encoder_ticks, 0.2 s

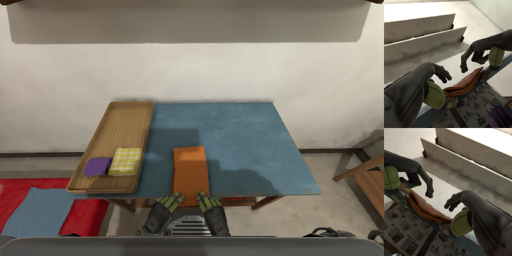R joints 7 34 -102 95 -106 -82 122, 225 -35 778, 81 37 -44, 40 19 90, 37, tips 15 24 124, 24 75 125, 6 76 125, -10 40 65, -21 39 59. L joints -43 4 -7 96 142 -55 -151, 222 55 778, 71 -56 -44, -34 27 -90, 42, tips 15 -19 125, 24 -76 126, 6 -76 125, -10 -40 66, -22 -39 60. Torso joints 448. Base. Head 0 51. Camera 94 0 1411, 62 0 -78, 0 -100 0
2131,2438,891,3128,838,1112,3442,37,15,24,124,24,75,125,6,76,125,-10,40,65,-21,39,59,1561,2096,1968,3143,3669,1422,324,42,15,-19,125,24,-76,126,6,-76,125,-10,-40,66,-22,-39,60,448,0,0,2048,2049,2634

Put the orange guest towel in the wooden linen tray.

2131,2437,891,3128,838,1112,3442,44,15,17,125,24,77,125,6,77,126,-10,40,66,-21,39,60,1561,2096,1968,3143,3669,1422,324,44,15,-17,125,24,-76,126,6,-76,125,-10,-40,66,-21,-40,60,448,0,0,2048,2049,2633
